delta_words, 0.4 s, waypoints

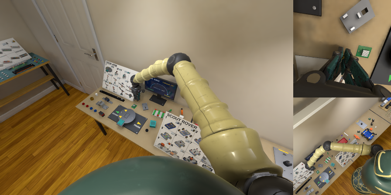R -95 851 770, 0 100 0, -63 0 -77, 7. Base. Camera 1666, 0 74 67, 100 0 0

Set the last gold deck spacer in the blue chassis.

R up 13 near 1 close 6 B500500500
